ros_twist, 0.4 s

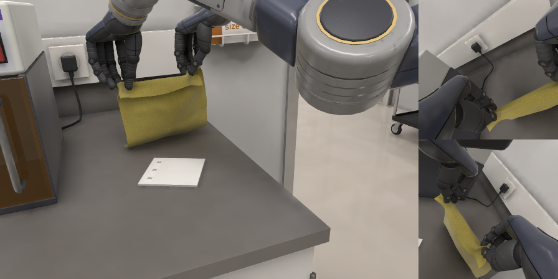R 669 55 149, 13 7 -99, 99 -1 13, 0, tips 17 45 122, 23 59 127, 3 54 125, -12 48 121, -28 50 109. L 740 180 149, 10 -5 -99, -92 37 -11, 0, tips 15 -38 125, 22 -53 126, 5 -50 127, -12 -47 122, -27 -49 109. Camera 333 671 277, 41 -83 -38, -90 -42 -4

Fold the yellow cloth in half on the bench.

right_twist: {linear: {x: -0.011, y: 0.012, z: 0.041}, angular: {x: -0.03, y: -0.06, z: 0.00}}
right_gripper: {position: 0.000}
right_thumb: {thumb_x: 0.000, thumb_y: 0.000, thumb_z: 0.000}
right_index: {index_x: 0.000, index_y: 0.000, index_z: 0.000}
right_middle: {middle_x: 0.000, middle_y: 0.000, middle_z: 0.000}
right_ring: {ring_x: 0.000, ring_y: 0.000, ring_z: 0.000}
right_little: {little_x: 0.000, little_y: 0.000, little_z: 0.000}
left_twist: {linear: {x: -0.012, y: 0.015, z: 0.043}, angular: {x: -0.04, y: -0.06, z: 0.01}}
left_gripper: {position: 0.000}
left_thumb: {thumb_x: 0.000, thumb_y: 0.000, thumb_z: 0.000}
left_index: {index_x: 0.000, index_y: 0.000, index_z: 0.000}
left_middle: {middle_x: 0.000, middle_y: 0.000, middle_z: 0.000}
left_ring: {ring_x: 0.000, ring_y: 0.000, ring_z: 0.000}
left_little: {little_x: 0.000, little_y: 0.000, little_z: 0.000}
